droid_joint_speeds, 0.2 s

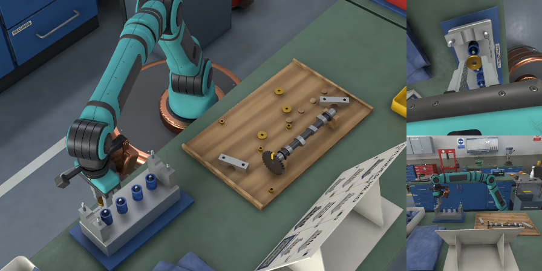R joints 78 24 63 0 94 -148, 230 -810 169, 0 0 -100, -94 34 0, 28. Camera 888 -1550 1533, -29 57 -77, 90 43 -2

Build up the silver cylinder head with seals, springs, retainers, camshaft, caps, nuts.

[0.00, 0.00, 0.07, 0.00, -0.07, 0.00, 1.00]
